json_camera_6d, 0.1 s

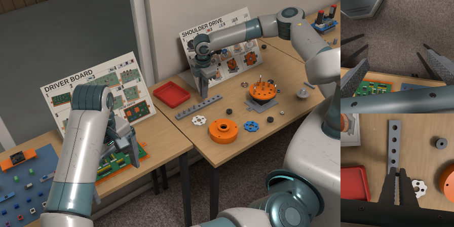R 150 -85 1538, 8 74 67, 47 57 -68, 9. L -137 168 865, 8 74 66, -63 55 -54, 128. Base. Camera 1046, -8 -74 -66
{"right": {"position": [0.150, -0.085, 1.538], "rotation": [0.880, -0.368, 0.300, 0.468, 0.569, -0.676], "gripper": 0.009}, "left": {"position": [-0.137, 0.168, 0.865], "rotation": [0.769, 0.377, -0.516, -0.634, 0.551, -0.543], "gripper": 0.128}, "base": [0.000, 0.000, 0.000]}

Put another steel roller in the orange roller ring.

{"right": {"position": [0.217, -0.114, 1.512], "rotation": [0.822, -0.425, 0.379, 0.564, 0.519, -0.642], "gripper": 0.000}, "left": {"position": [-0.137, 0.168, 0.865], "rotation": [0.769, 0.377, -0.515, -0.634, 0.550, -0.544], "gripper": 0.128}, "base": [0.000, 0.000, 0.000]}
